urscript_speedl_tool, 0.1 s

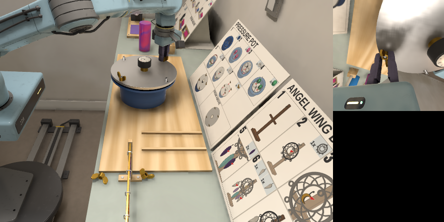R 19 412 863, 0 100 0, -67 0 -75, 14. Base. Camera 549, 5 60 79, 100 -8 0

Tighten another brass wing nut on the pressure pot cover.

speedl(in_tool([-0.005, 0.000, 0.000, -0.01, -0.01, 0.70]), a=5)
rq_move(253)
set_base([0.000, 0.000, 0.00])
